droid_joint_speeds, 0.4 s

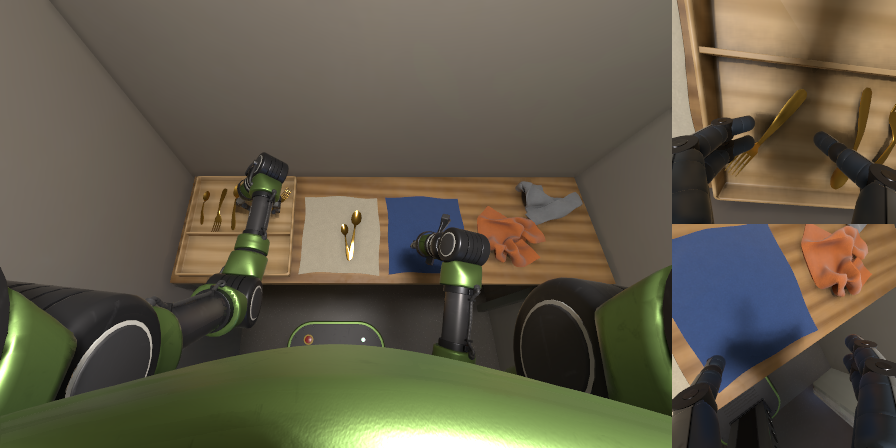R joints 10 -27 130 17 -83 97, 350 -290 140, 16 -42 -89, -40 -85 33, 126, tips 0 -75 146, 12 74 147, -12 74 147. L joints -6 11 79 -40 -95 -85, 530 245 57, 0 0 -100, -1 100 0, 61, tips 0 40 139, 12 -38 140, -12 -38 140. Torso joints 794. Base. Head 0 66. Camera 92 0 916, 41 0 -91, 0 -100 0

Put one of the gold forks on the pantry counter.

[0.00, 0.00, 0.00, 0.00, 0.00, 0.00, 0.00, 0.000, 0.000, 0.000, 0.000, 0.000, 0.000, 0.000, 0.000, 0.000, -0.09, -0.13, 0.12, 0.03, -0.09, 0.15, 0.68, 0.000, -0.004, -0.002, 0.000, 0.003, -0.003, 0.000, 0.006, -0.003, 0.000, 0.000, 0.000, 0.000, 0.00, 0.00]
